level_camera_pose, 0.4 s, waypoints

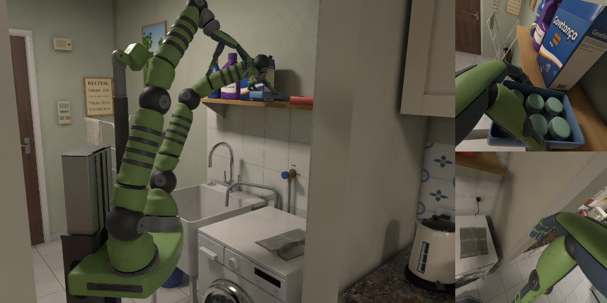R -2 -36 1301, 0 100 0, 100 0 -7, 118, tips 15 -28 141, 23 110 144, 6 110 144. L 203 45 1851, 53 66 54, 73 -3 -68, 108, tips 14 19 144, 23 -103 144, 6 -106 144. Camera 750, 0 19 98, 100 -1 0
R499491575500600500600500493118t500500500i500500500m500500500 L551511713553566554573497432108t500500500i500500500m500500500

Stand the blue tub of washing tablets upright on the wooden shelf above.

L566513724553565554573497432094t501481504i499515501m500510500
